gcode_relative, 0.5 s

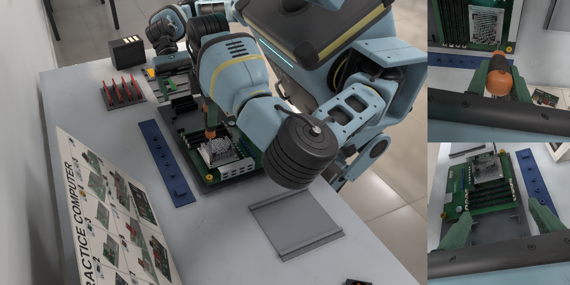R 397 -137 130, 0 82 -57, 100 1 0, 90. L 405 102 210, 1 0 -100, 13 99 0, 31. Base. Camera 659 735 732, -29 -69 -66, -92 40 -2

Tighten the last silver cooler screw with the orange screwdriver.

T2 G91 G1 X0.9 Y-0.3 Z-0.1 A0.2 B0.3 C-19.1 S0.0
